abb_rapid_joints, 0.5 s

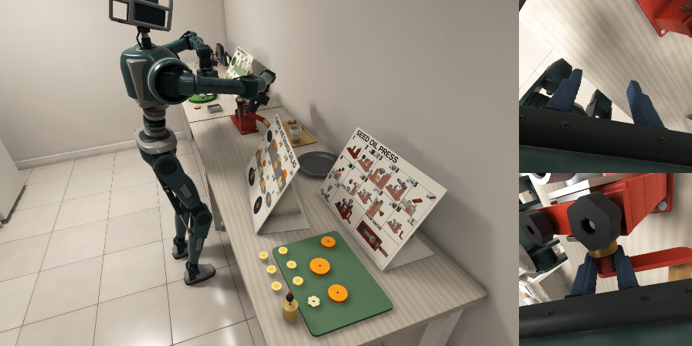R joints 78 19 -90 65 -71 100 -31, 452 -87 131, -53 11 -84, 82 -18 -54, 23. L joints 97 27 -90 127 97 -89 124, 300 51 233, 1 0 -100, 39 -92 1, 60. Torso joints 484. Base. Camera -249 -1486 785, 39 74 -55, 87 -50 -5
T_ROB_R: MoveAbsJ [78.5,19.1,-89.6,65.0,-70.7,99.9,-30.9], vmax, fine, tool0;
T_ROB_R: g_MoveTo 23.0;
T_ROB_L: MoveAbsJ [97.0,26.6,-89.7,127.4,96.5,-88.9,123.6], vmax, fine, tool0;
T_ROB_L: g_MoveTo 60.0;
Set_torso [483.7];
Set_base [0.0,0.0,0.0];

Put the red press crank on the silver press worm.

T_ROB_R: MoveAbsJ [76.1,13.0,-88.8,49.3,-64.9,109.1,-38.2], vmax, fine, tool0;
T_ROB_R: g_MoveTo 0.3;
T_ROB_L: MoveAbsJ [97.0,26.6,-89.7,127.5,96.5,-88.9,123.6], vmax, fine, tool0;
Set_base [0.0,-0.1,0.0];
